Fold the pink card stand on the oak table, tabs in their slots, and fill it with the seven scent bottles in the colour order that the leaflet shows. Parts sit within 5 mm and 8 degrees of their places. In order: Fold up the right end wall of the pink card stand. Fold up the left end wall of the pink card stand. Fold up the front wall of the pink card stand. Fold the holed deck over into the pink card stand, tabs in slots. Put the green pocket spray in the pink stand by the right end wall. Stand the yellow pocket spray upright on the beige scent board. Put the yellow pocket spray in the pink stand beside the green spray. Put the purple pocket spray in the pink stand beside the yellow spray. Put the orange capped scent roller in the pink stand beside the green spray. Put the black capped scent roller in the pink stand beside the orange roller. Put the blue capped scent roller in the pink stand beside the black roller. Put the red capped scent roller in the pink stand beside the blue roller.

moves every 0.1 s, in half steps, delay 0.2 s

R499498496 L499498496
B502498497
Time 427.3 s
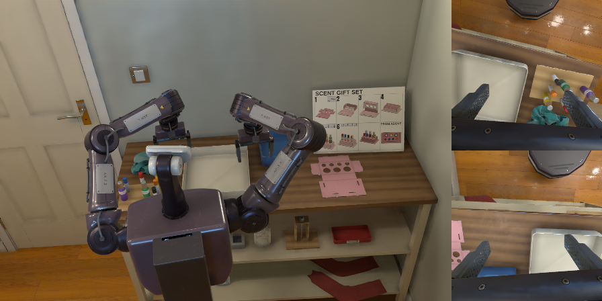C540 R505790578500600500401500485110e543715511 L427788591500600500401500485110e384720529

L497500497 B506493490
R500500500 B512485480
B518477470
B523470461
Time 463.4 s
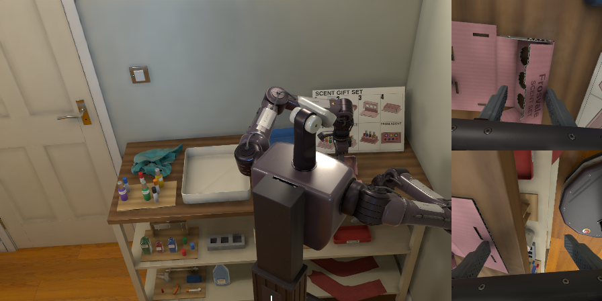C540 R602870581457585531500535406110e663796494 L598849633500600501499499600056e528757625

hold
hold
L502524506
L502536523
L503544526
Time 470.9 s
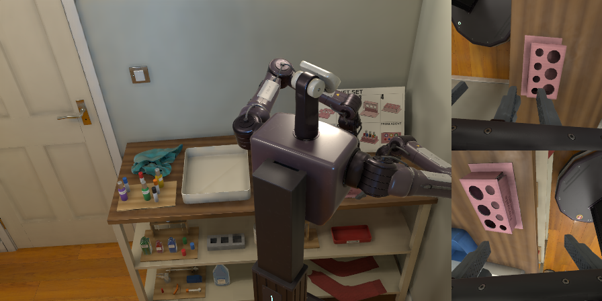C540 R603833579458587527500529404110e664762494 L596822597500600498500502600029e532725623

hold
hold
hold
R513498484498502494500 L475498507500504500500
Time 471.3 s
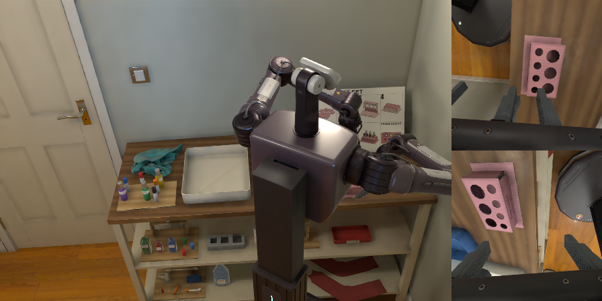C540 R603832579457587526500529404110e664761494 L596822597500600498500502600029e532724623

R534500466493502488500 L449500519500506500504
R547500455487502481500 L419504536501506497500
R555502448485502478500 L396508549501508497500
R560502444485502478500 L386508555500508496500e377496524
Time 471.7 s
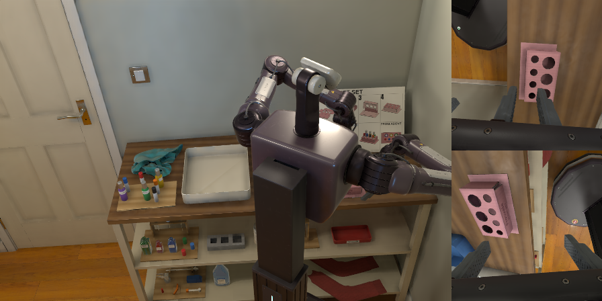C540 R608833574463590524500526403110e664759492 L589822600501600498503502600029e527724625

R564502442485504478500 L382506556500508494500e362496512
R565502440485504478500 L381504554501508491500e351506499
R565500438484504478500 L380506550500508489500e343516483
R565498438483502476500e503470486 L380508550500508489500
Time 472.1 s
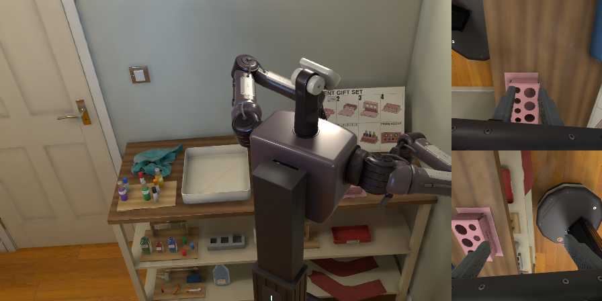C540 R622833562479597514501515401110e665755486 L564824612505600499509501600033e500723630

R561498441485502478500e503466486 L381508552502506489500
R550498452489502481500e503470490 L381508552502506489505e350558423
R536500465491502486500e503478497 L382506550501508491500e368570408
R518500480 L375508548502508493500e390562398
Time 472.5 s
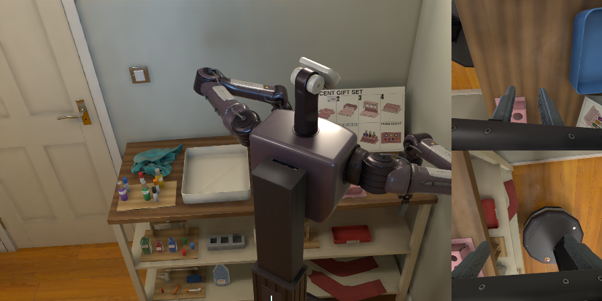C540 R636833549496600504501504400110e665748481 L538825623514599499515499599033e464729622

L373508542504508494503e413550396
L372506534503508497500e434532403
L370506524502508499500e454516417
R501500497 L368504517503508501500e464496424
